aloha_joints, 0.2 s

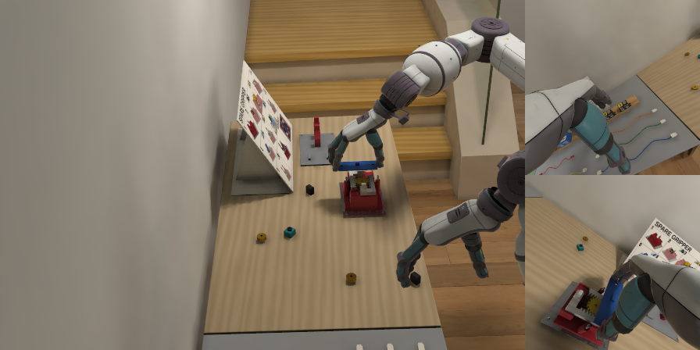R joints 147 72 -107 123 66 -67 57, 702 -325 119, 1 0 -100, 100 -1 1, 109, tips 21 -4 153, 34 125 155, 9 125 155. L joints 98 64 -12 116 74 -114 32, 614 432 349, 0 0 -100, -100 0 0, 119, tips 21 14 152, 30 -130 154, 6 -130 154. Torso joints 280. Base. Camera 872 1467 1257, 5 -84 -54, -100 -2 -7
[1.718, 1.112, -0.205, 2.032, 1.299, -1.988, 0.552, 1.00, 0.021, 0.014, 0.152, 0.030, -0.130, 0.154, 0.006, -0.130, 0.154, 2.570, 1.260, -1.867, 2.140, 1.157, -1.161, 0.990, 0.92, 0.021, -0.004, 0.153, 0.034, 0.125, 0.155, 0.009, 0.125, 0.155, 0.280, 0.000, 0.000, 0.000]

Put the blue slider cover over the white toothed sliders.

[1.718, 1.112, -0.205, 2.032, 1.298, -1.988, 0.552, 1.00, 0.021, 0.014, 0.152, 0.030, -0.130, 0.154, 0.006, -0.130, 0.154, 2.546, 1.246, -1.865, 2.174, 1.128, -1.168, 1.044, 0.79, 0.022, 0.012, 0.155, 0.034, 0.116, 0.156, 0.009, 0.117, 0.155, 0.280, 0.000, 0.000, 0.000]
